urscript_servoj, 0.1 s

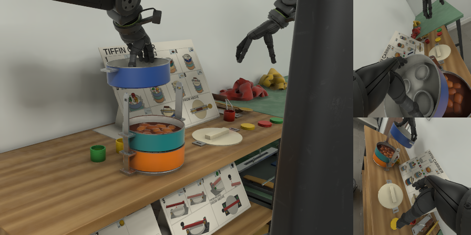R joints 45 44 -53 92 83 -64 -42, 516 -155 242, 0 0 -100, 28 96 0, 81, tips 13 -10 103, 18 89 104, 3 89 105, -11 90 102, -24 88 86. L joints 27 70 -56 130 38 -48 39, 406 205 240, 0 -5 -100, -89 45 -2, 81, tips 2 24 93, 18 -109 90, 3 -111 90, -11 -111 88, -26 -105 69. Torso joints 937. Base. Camera -537 379 414, 92 -26 -29, -26 -96 3
servoj([0.7817, 0.7665, -0.9244, 1.6052, 1.4447, -1.1111, -0.7313]) # right
rq_move(0) # right
set_thumb([0.013, -0.010, 0.103]) # right
set_index([0.018, 0.089, 0.104]) # right
set_middle([0.003, 0.089, 0.105]) # right
set_ring([-0.011, 0.090, 0.102]) # right
set_little([-0.024, 0.088, 0.086]) # right
servoj([0.4652, 1.2257, -0.9708, 2.2686, 0.6552, -0.8430, 0.6883]) # left
rq_move(0) # left
set_thumb([0.002, 0.024, 0.093]) # left
set_index([0.018, -0.109, 0.090]) # left
set_middle([0.003, -0.111, 0.090]) # left
set_ring([-0.011, -0.111, 0.088]) # left
set_little([-0.026, -0.105, 0.069]) # left
set_torso([0.937])
set_base([0.000, 0.000, 0.0000])

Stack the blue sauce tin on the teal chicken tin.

servoj([0.7814, 0.7674, -0.9241, 1.6068, 1.4448, -1.1111, -0.7305]) # right
servoj([0.4252, 1.1694, -0.9910, 2.3116, 0.5389, -0.9001, 0.7620]) # left
set_thumb([0.011, 0.050, 0.064]) # left
set_index([0.024, -0.121, 0.079]) # left
set_middle([0.002, -0.118, 0.086]) # left
set_ring([-0.016, -0.123, 0.077]) # left
set_little([-0.026, -0.106, 0.069]) # left
set_base([0.000, 0.000, -0.0002])
